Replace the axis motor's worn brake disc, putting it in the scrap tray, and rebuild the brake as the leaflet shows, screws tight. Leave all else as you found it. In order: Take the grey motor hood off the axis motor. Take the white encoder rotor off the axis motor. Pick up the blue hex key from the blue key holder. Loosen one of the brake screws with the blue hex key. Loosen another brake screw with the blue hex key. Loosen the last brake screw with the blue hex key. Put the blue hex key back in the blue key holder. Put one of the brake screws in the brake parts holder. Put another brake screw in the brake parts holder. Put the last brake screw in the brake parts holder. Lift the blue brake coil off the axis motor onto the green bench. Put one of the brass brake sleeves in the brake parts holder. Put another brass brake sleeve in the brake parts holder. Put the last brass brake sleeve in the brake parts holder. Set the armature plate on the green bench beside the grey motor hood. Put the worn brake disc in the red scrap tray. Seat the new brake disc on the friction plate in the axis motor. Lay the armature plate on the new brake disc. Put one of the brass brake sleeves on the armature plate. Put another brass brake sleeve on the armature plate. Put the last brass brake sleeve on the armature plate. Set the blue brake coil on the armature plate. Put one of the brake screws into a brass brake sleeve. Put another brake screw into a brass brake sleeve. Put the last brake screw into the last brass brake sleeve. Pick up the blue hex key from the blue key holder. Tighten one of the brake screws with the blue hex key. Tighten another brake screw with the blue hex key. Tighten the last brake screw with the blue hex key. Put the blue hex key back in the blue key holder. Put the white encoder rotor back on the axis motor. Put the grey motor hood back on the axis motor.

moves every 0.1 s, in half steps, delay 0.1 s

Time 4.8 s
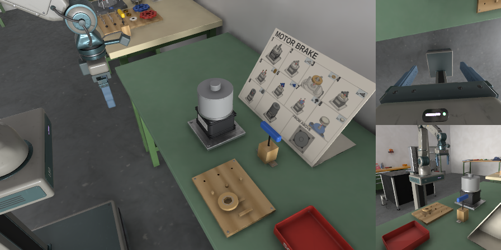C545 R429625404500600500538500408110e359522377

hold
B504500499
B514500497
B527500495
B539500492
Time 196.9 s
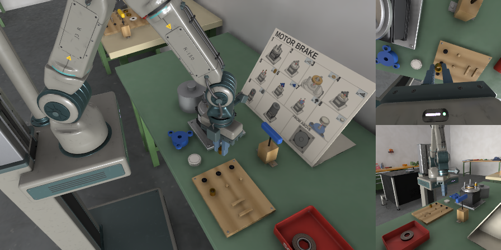C545 R510663382501600500575500434017e456536389

R487434587500516500500
R485432587500516500500
R482440590500514500500
R481452596500514500500
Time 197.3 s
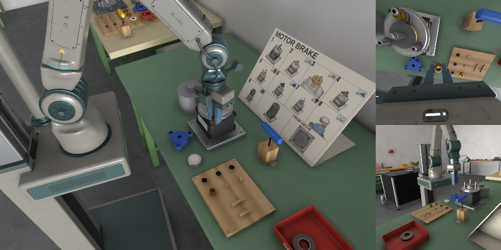C545 R506648401500600500567499426017e444529397

R483464599502516502500
R483474597502516502500
R485492585500514500500
R488512569500514500500
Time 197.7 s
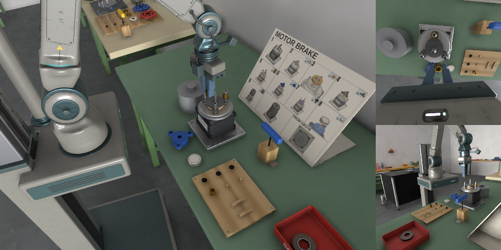C545 R502640421500600500558500418017e437527403

R491526545502516500500
R497532520502516500500
R497528504500512500500
R498516500
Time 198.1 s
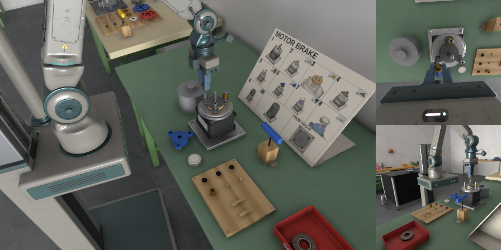C545 R500644432500600500548500412017e439529408

R500506500
hold
hold
hold
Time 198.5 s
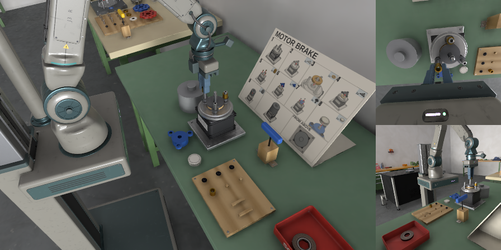C545 R500647432500600500546500411017e440529408

hold
R500502498
R500506498
R500508500
R500510500
R500512500
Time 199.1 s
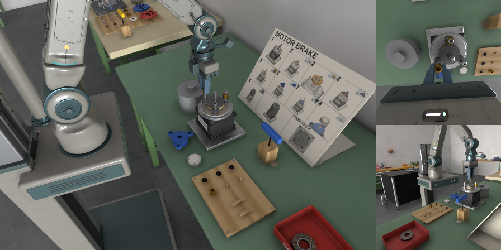C545 R500648432500600500546500411017e441530409

R500512500
R500510500
R500510500
R500512500
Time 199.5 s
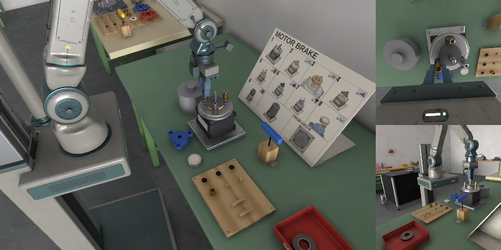C545 R500650432500600500546500411017e443531409

R500512500
R498510500
R498510500
R500508500
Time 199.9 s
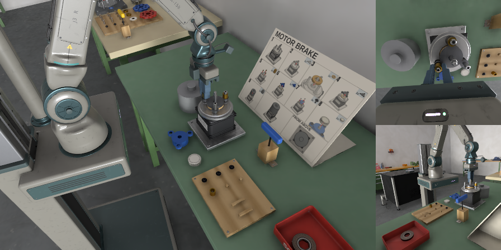C545 R500653432500600500546500411017e444531410

hold
R500500500
hold
hold
hold
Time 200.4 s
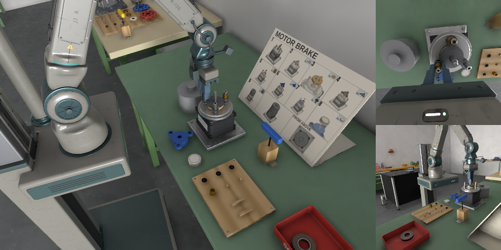C545 R500653432500600500546500411017e444532410

hold
hold
R502500500500500500511
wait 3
R500496498
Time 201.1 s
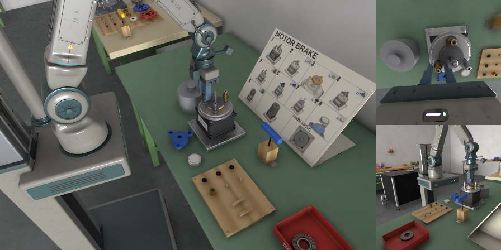C545 R500653432500600500546500411028e445532410

R500484498
R500470500
R500454500
R499444494500502500500
